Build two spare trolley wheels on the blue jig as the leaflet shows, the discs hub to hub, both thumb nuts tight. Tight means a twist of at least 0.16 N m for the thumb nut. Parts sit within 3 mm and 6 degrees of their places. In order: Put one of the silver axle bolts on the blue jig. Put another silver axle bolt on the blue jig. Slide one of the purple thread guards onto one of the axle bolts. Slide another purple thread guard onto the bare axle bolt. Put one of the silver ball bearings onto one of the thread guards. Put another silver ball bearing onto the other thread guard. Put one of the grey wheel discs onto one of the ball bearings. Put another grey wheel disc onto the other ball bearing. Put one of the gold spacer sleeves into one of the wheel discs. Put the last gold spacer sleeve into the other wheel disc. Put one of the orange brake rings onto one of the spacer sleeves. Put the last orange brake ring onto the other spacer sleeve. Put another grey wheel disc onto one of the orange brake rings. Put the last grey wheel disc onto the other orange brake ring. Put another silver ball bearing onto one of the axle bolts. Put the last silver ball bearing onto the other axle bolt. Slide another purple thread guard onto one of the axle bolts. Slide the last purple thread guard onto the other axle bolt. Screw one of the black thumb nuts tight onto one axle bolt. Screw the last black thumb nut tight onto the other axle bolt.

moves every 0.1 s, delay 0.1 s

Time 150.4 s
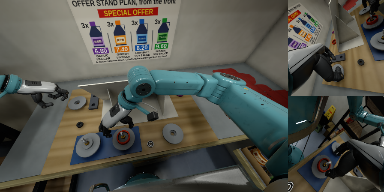C549 R477599292505600501406505466068t515505624i521588625m504588625e566564313 L405595322500600500423500436017t517475607i517431608m506457574e378575245

B498508487
B496515474
B494522460
B493528448
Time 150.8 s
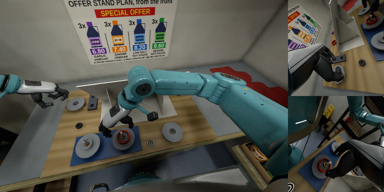C549 R477599292505600501406505466068t515505624i521588625m504588625e566564313 L405595322500600500423500436017t517475607i517431608m506457574e377575245

B492534439
B491538433
B491540428
B491541426
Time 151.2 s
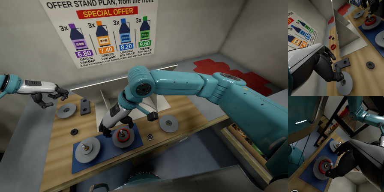C549 R477599292505600501406505466068t515505624i521588625m504588625e566564313 L405595322500600500423500436017t517475607i517431608m506457574e378575245

B491540428
B491538432
B492534439
B493528448
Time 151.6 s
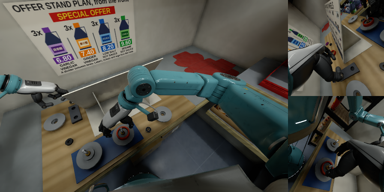C549 R477599292505600501406505466068t515505624i521588625m504588625e566564313 L405595322500600500423500436017t517475607i517431608m506457574e378575245

B495522459
L501500500 B496515472
B498508486
hold
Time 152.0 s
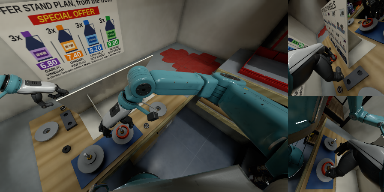C549 R477599292505600501406505466068t515505624i521588625m504588625e566564313 L405595322500600500423500436017t517475607i517431608m506457574e378575245

hold
hold
hold
hold
